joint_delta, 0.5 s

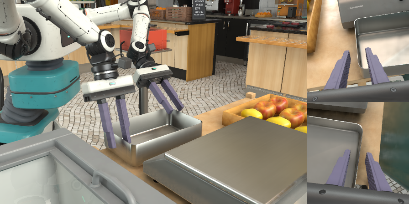R joints -26 132 12 135 -94 57 -66, 368 -351 51, 20 -23 -95, -75 -66 1, 34. L joints 104 10 -119 106 -150 35 -90, 510 -139 71, 54 -60 -59, -75 -67 0, 34. Torso joints 255. Camera 508 -1067 410, -7 94 -33, 100 7 0

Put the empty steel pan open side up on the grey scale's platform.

R484499498495484492507466 L488497499492491500501466
